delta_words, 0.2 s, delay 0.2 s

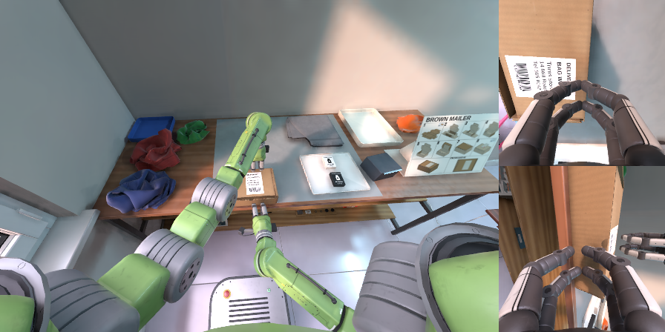R 37 701 315, -9 44 89, -4 -90 44, 9, tips 18 -18 147, 18 7 147, -18 7 147, -18 -9 147. L 32 640 493, 0 100 0, -10 0 100, 0, tips 18 4 146, 18 -6 146, -18 -4 146, -18 6 146. Base. Head -4 52. Camera 738, 0 79 61, 100 0 0

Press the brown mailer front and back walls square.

R away 1 close 9t500510500i500497500m500497500r500504500 L right 0t500479487i500531481m500530481r500470481 B500500500 E500500
